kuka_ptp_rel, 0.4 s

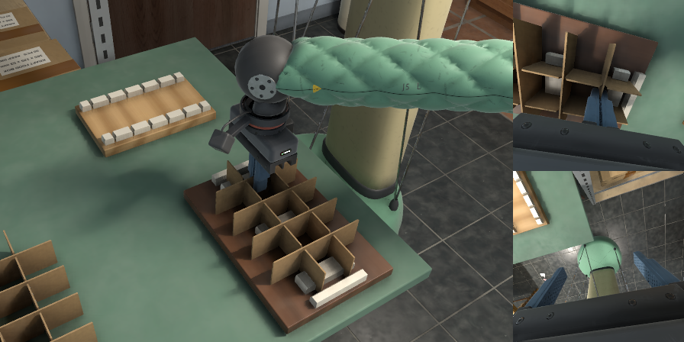R joints 61 42 -80 144 -110 101 -82, 420 -81 239, 0 0 -100, 0 -100 0, 110. L joints 11 69 -36 121 59 -81 45, 535 441 54, 1 0 -100, 6 -100 0, 1. Torso joints 813. Camera 887 974 696, -39 -60 -70, -87 50 6

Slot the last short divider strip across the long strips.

R: PTP_REL {A1 -0.02, A2 0.05, A3 0.00, A4 0.10, A5 -0.04, A6 -0.01, A7 0.04}
L: PTP_REL {A1 0.01, A2 0.25, A3 0.13, A4 0.37, A5 0.18, A6 -0.12, A7 0.20}
L: GRIP(24.2)
